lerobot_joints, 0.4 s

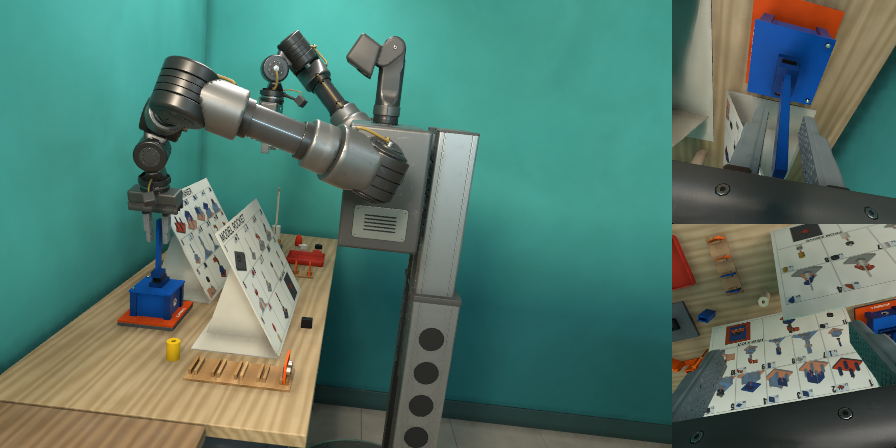R joints 136 27 -87 128 -81 46 -165, 354 -158 413, 0 0 -100, 0 100 0, 110. L joints 110 20 -114 95 -60 20 78, 555 114 202, 0 -21 -98, 100 1 0, 28. Torso joints 721. Base. Camera 120 1257 546, 2 -97 -23, -99 -4 10
{"right_j1.pos": 135.5, "right_j2.pos": 27.3, "right_j3.pos": -87.3, "right_j4.pos": 127.9, "right_j5.pos": -81.1, "right_j6.pos": 46.1, "right_j7.pos": -164.6, "right_grip.pos": 100, "left_j1.pos": 109.9, "left_j2.pos": 20.2, "left_j3.pos": -113.7, "left_j4.pos": 95.1, "left_j5.pos": -59.5, "left_j6.pos": 20.0, "left_j7.pos": 78.0, "left_grip.pos": 26, "t1.pos": 721.1, "forward.pos": 0.0, "left.pos": 0.0, "turn_left.pos": 0.0}

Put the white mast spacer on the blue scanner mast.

{"right_j1.pos": 135.5, "right_j2.pos": 27.3, "right_j3.pos": -87.3, "right_j4.pos": 127.8, "right_j5.pos": -81.2, "right_j6.pos": 46.1, "right_j7.pos": -164.6, "right_grip.pos": 100, "left_j1.pos": 114.8, "left_j2.pos": 25.7, "left_j3.pos": -114.2, "left_j4.pos": 97.2, "left_j5.pos": -63.7, "left_j6.pos": 23.7, "left_j7.pos": 73.8, "left_grip.pos": 26, "t1.pos": 721.1, "forward.pos": 0.0, "left.pos": 0.0, "turn_left.pos": 0.0}
